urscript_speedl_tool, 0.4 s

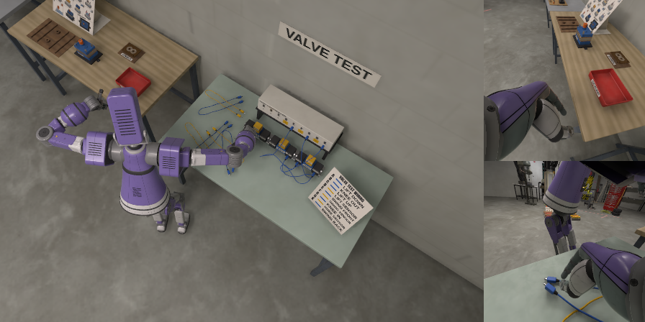R -3 2109 945, 6 90 -44, -99 0 -13, 0, tips 13 42 121, 15 61 125, 6 45 62, -11 43 56. L -758 1954 1241, 57 79 24, 77 -42 -47, 13, tips 15 -27 124, 15 -67 125, 7 -43 74, -10 -40 66. Base. Camera 2198, 2 91 41, 100 -2 0

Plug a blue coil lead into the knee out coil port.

speedl(in_tool([-0.034, 0.001, 0.001, 0.00, 0.00, 0.00]), a=5) # right
rq_move(222) # right
set_thumb([0.004, -0.037, 0.006]) # right
set_index([0.001, 0.012, 0.000]) # right
set_middle([0.000, -0.001, 0.013]) # right
set_ring([0.003, -0.006, 0.022]) # right
speedl(in_tool([0.000, 0.000, 0.000, 0.00, 0.00, 0.00]), a=5) # left
rq_move(219) # left
set_thumb([0.000, 0.000, 0.000]) # left
set_index([0.000, 0.000, 0.000]) # left
set_middle([0.000, 0.000, 0.000]) # left
set_ring([0.000, 0.000, 0.000]) # left
set_base([0.000, 0.000, 0.000])
